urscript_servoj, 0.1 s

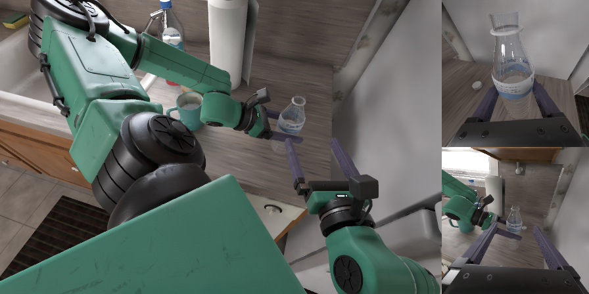R joints 6 9 -42 122 -145 42 -19, 359 199 194, 46 87 -17, 89 -46 0, 80. L joints 48 108 -83 118 -131 -14 31, 431 303 90, 85 -34 -41, -37 -93 0, 61. Torso joints 830. Camera 86 67 542, 26 50 -82, 89 -46 0
servoj([0.1107, 0.1539, -0.7254, 2.1210, -2.5350, 0.7358, -0.3377]) # right
rq_move(0) # right
servoj([0.8321, 1.8849, -1.4544, 2.0672, -2.2849, -0.2454, 0.5377]) # left
rq_move(61) # left
set_torso([0.830])

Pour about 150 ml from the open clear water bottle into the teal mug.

servoj([0.1090, 0.1551, -0.7258, 2.1226, -2.5355, 0.7344, -0.3379]) # right
servoj([0.8539, 1.8635, -1.5021, 2.0467, -2.2573, -0.2589, 0.4891]) # left
rq_move(93) # left
